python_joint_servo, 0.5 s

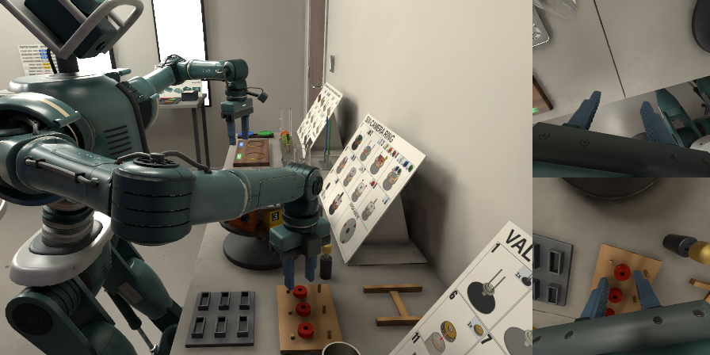R joints 91 39 -105 93 -90 76 -66, 490 -189 52, 0 0 -100, 87 50 0, 38. L joints 134 76 -125 124 -77 92 14, 349 330 197, 0 0 -100, -51 -86 0, 62. Torso joints 412. Base. Camera 424 -774 505, 1 93 -37, 100 -2 -2
right.servo_j([1.585, 0.689, -1.832, 1.625, -1.573, 1.319, -1.154])
right.gripper.move(0.038)
left.servo_j([2.343, 1.334, -2.176, 2.159, -1.347, 1.603, 0.244])
left.gripper.move(0.062)
torso.move(0.412)
base.move(0.000, 0.000, 0.000)

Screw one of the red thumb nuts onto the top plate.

right.servo_j([1.533, 0.668, -1.847, 1.589, -1.606, 1.273, -1.159])
